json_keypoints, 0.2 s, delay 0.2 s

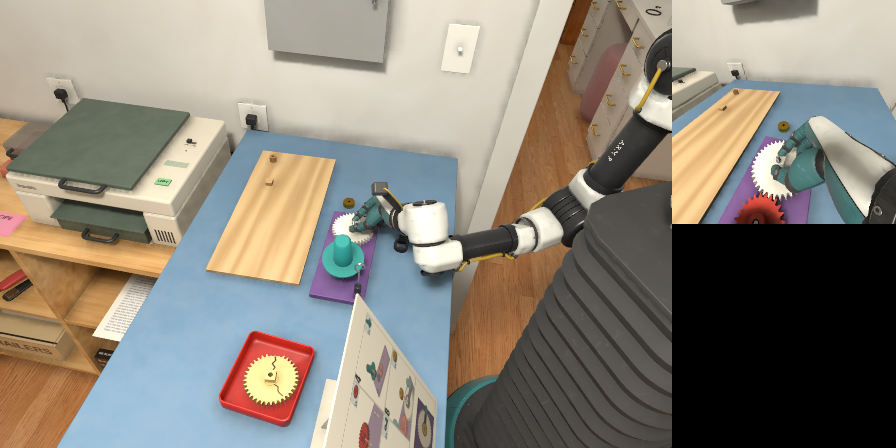R 426 -412 39, 58 -31 -75, -47 -88 0, 6, tips 17 31 124, 17 59 125, 6 45 63, -10 43 56, -22 42 51. Base. Camera 700 273 783, -22 -67 -71, -95 30 2
{"arm": {"points": [355.9, -375.1, 129.7, 431.7, -400.7, 39.3, 419.7, -423.4, 39.3], "thumb": [17.2, 31.4, 124.2], "index": [16.8, 58.8, 125.3], "middle": [6.1, 45.4, 62.6], "ring": [-10.2, 42.8, 56.1], "little": [-22.0, 42.2, 50.9]}, "base": [0.0, 0.0, 0.000]}

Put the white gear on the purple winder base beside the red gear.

{"arm": {"points": [355.3, -374.5, 130.1, 430.8, -400.5, 39.7, 419.4, -422.1, 39.7], "thumb": [17.0, 30.4, 124.2], "index": [16.7, 59.5, 125.4], "middle": [6.0, 44.9, 62.8], "ring": [-10.3, 43.1, 56.1], "little": [-21.5, 41.7, 51.2]}}
